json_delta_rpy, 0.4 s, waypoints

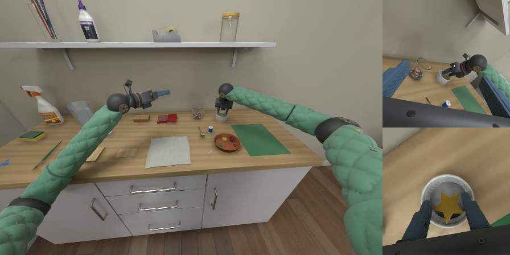R 969 -311 978, 42 -15 -89, -35 -94 0, 48. L 808 92 1176, 66 -75 -7, -65 -62 44, 110. Camera 153 -8 1408, 82 -7 -56, -9 -100 0

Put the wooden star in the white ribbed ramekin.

{"right": {"position": {"x": 5.5, "y": -1.9, "z": -25.0}, "rotation": {"roll": 1.9, "pitch": 6.2, "yaw": 0.0}, "grip": 0.36}, "left": {"position": {"x": -0.2, "y": -0.1, "z": 0.1}, "rotation": {"roll": 0.0, "pitch": -0.1, "yaw": 0.0}}}
